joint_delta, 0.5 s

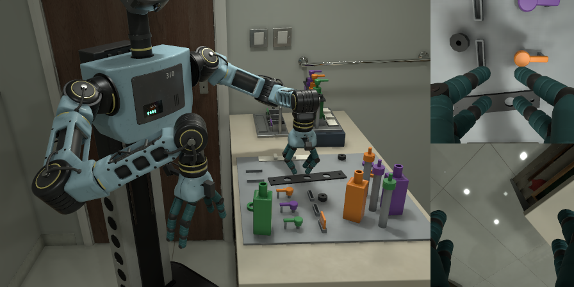R joints 55 45 -44 105 70 -114 -44, 471 -232 187, 0 0 -100, 0 100 0, 112, tips 19 -66 131, 19 66 131, -19 66 131, -19 -66 131. L joints 43 49 -43 106 65 -105 83, 457 250 113, -1 0 -100, -76 -65 1, 24, tips 19 20 131, 19 -20 131, -19 -20 131, -19 20 131. Torso joints 728. Base. Camera 987 -733 720, -61 67 -43, 76 65 -4

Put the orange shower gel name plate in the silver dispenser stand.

R499501501501501501500500 L679230394135411539435501t500501500i500500500m500500500r500500500 B500500500
